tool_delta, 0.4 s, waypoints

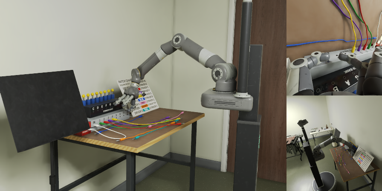R -107 469 2243, -26 89 -37, -41 -44 -80, 24, tips 0 -25 158, 30 123 158, 0 22 160, -30 121 160. Base. Camera 545, 0 16 99, 100 -1 0

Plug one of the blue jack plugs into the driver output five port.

R500401460527492491499t500500500i500502498m500500500r500503497 B500500500
